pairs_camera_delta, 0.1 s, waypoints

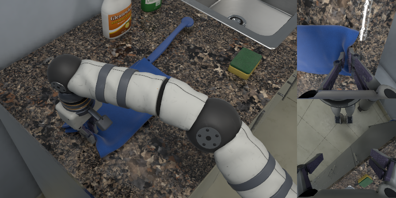R 460 30 631, -5 62 79, -100 1 -7, 120. L -141 79 749, 2 54 84, -63 66 -41, 8. Camera 1578, 5 -62 -79

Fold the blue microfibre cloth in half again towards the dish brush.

R: position x=+0 y=+0 z=+0 | L: position x=+0 y=+0 z=+0 rotation rx=-0.2 ry=+0.1 rz=+0.9 grip=-1
